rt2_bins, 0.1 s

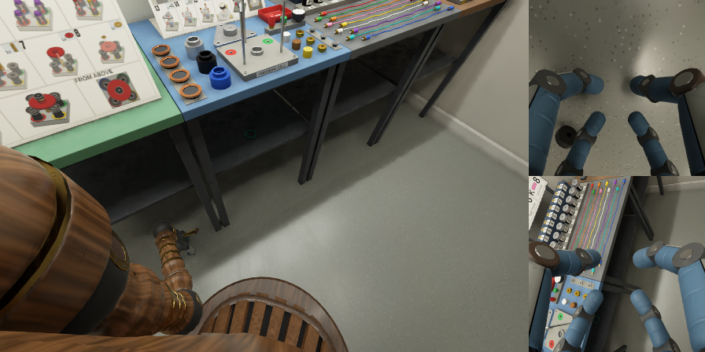R 744 -251 1279, 77 0 -64, -63 -19 -75, 60, tips 0 -40 179, 39 0 178, 0 40 179, -39 0 179. L 316 530 53, 0 0 -100, 2 -100 0, 50, tips 0 35 179, 35 0 179, 0 -35 179, -34 0 179. Base. Camera 103 24 1239, 54 18 -82, 31 -95 0

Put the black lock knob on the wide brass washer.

0 128 128 128 128 128 128 177 128 128 128 128 128 128 128 128 128 128 128 128 128 128 128 128 128 128 190 128 128 128 128 128 128 128 128 128 128 128 128 128 137 128
